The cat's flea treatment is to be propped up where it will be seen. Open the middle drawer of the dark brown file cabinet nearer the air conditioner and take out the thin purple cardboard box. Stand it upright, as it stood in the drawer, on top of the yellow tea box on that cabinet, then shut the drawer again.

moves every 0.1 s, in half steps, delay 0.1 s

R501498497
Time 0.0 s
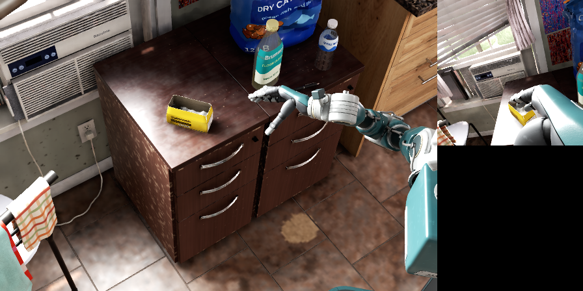C554 R540808503419554477466489594096t515488623i521606624m504606625r487607622l472604602e637847519

R495502494505496496500t500506501i500494501m500494500r500494500l500496502
R487508486514490492500t500511501i500489501m500488500r500488500l500491504
R475516478522486486500t500511501i500488501m500488500r500488500
R467522475529480481500t500512500i500488500m500488500r500488500l500496502
R462530478537476475500t500506500i500498500m500498500r500494500l501495503
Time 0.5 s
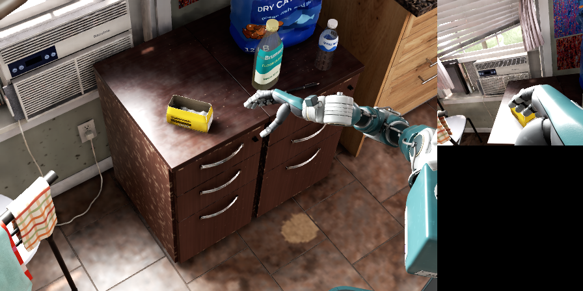C554 R537811500426563478458482589079t515500624i521593626m504594625r488594622l472596606e635844521

R461538482542474470500t500512500i500495500m500497500r500495500l501493503
R462544489544472467500t500502500i500498500m500497500r500498500l500492502
R467548495546472466500t500503500i500496500m500495500r500496500l500495501
R473556503544474465500i500497500m500495500
R476564506544474465500t501514499i500494500m500497500
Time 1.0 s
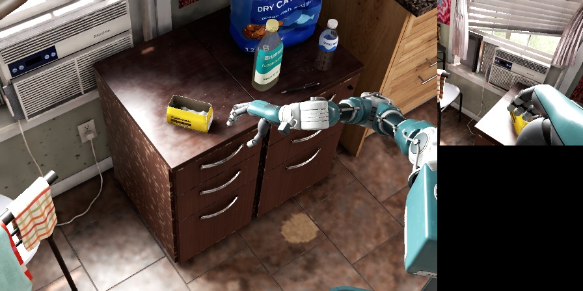C554 R527824498452588493431467565063t515508624i521586626m504587625r488586622l472587609e626834527

R483576506541472464500t502529495i500486499m500494499
R487590501538470463500t500503500i500498500m500498500
R491596500537468461500t499487501i500505500m500501500
R495596498536466462500
R498594495534464463500m500501500
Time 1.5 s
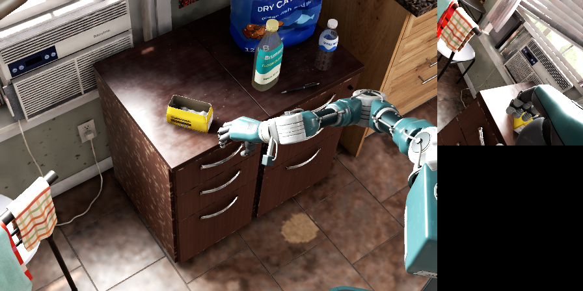C554 R524848501484597519408478532053t515515624i521582626m504584625r488585622l472587609e622831528

R499592492534462463500
R500590491535462465500
R502588490533460466500t500499500e480504489
R504588489531460466500e478504490
R504586489531460466500
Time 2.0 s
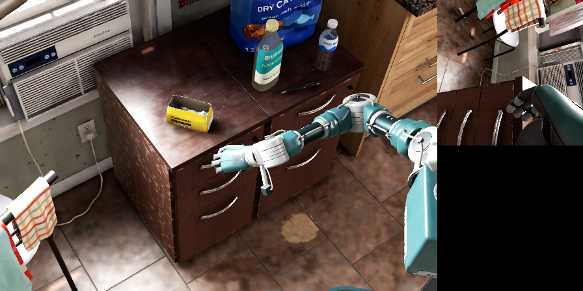C554 R525873501504588547400508494060t515510624i521584625m504584625r488585622l472587609e616833525

R506584489531458466500
R506582489530456469500
R509584491530456469500
R512588501532458468500
R512586508533458470500
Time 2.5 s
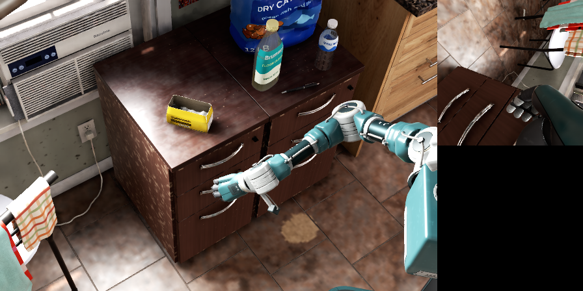C554 R526896500505569573417543465060t515509624i521584625m504584625r488585622l472587609e610837519

R513582510533456470500
R513576510533456470500
R514572511531456471500
R512566512531456471500
R513562514531456471500
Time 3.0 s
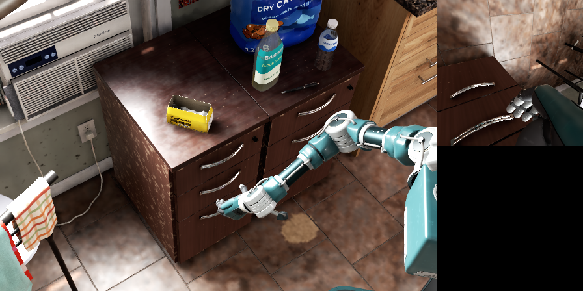C554 R529916504488544589451575456060t515509624i521584625m504584625r488585622l472587609e605841513

R510558513531456471500
R511554515531456471500
R508546512530456474500
R507540510528460474500
R504532509525466478500
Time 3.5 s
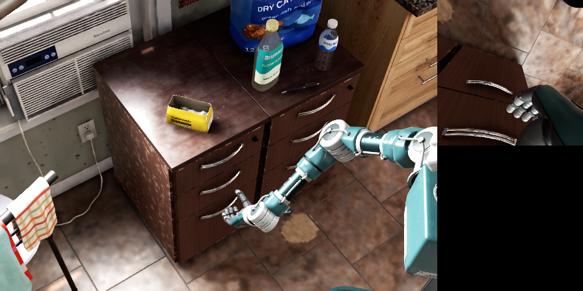C554 R530930508460524589490595469060t515509624i521584625m504584625r488585622l472587609e602844507

R503526507520470482500e486502484
R502520505515476485500
R502514504512482488500
R503508501507490492500
hold
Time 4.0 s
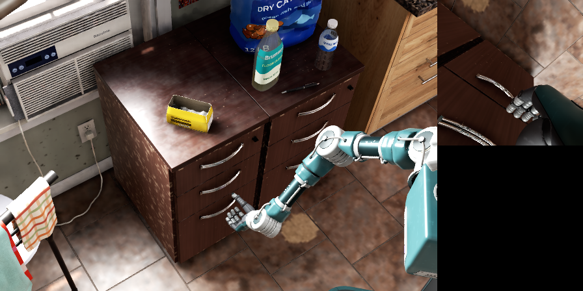C554 R530936510444518581510598485060t515509624i521584625m504584625r488585622l472587609e599846503

hold
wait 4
R501496497
hold
R502498499
hold
